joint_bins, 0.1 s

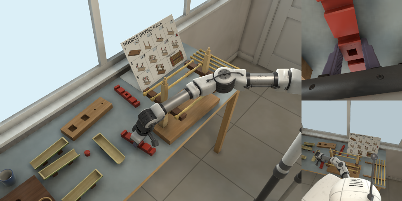R joints -46 85 -105 45 -97 70 -110, 543 658 17, 23 12 -97, -43 90 1, 33. Torso joints 681. Base. Camera -162 963 1100, 61 -32 -72, -47 -88 0

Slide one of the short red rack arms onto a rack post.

129 130 128 130 128 129 128 0 128 128 128 128
